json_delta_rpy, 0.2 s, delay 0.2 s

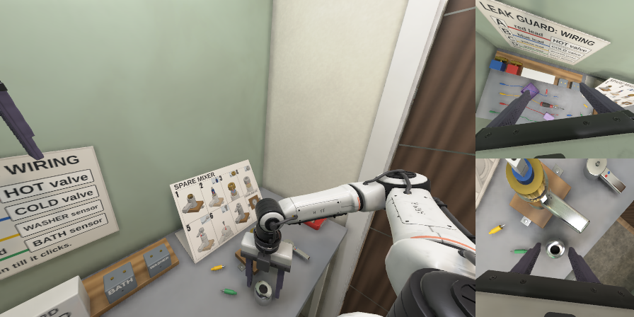R 306 -346 41, 0 0 -100, -91 -41 0, 72. L 567 64 459, 31 -8 -95, 33 -93 19, 128. Base. Camera 136 -66 555, 66 -67 -33, -71 -70 0

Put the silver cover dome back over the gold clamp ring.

{"right": {"position": {"x": 0.2, "y": -0.1, "z": -4.9}}}
